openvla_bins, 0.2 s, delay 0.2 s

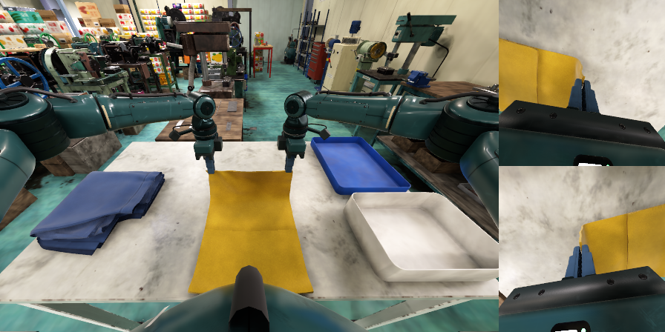R 132 6 561, 0 81 58, 0 58 -81, 3. L -128 10 557, 0 81 59, 0 -59 81, 4. Base. Head 0 40. Camera 505, 0 -77 -64

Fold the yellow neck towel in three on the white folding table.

128 128 111 130 128 128 12 128 128 112 130 128 128 14 128 128 128 128 128
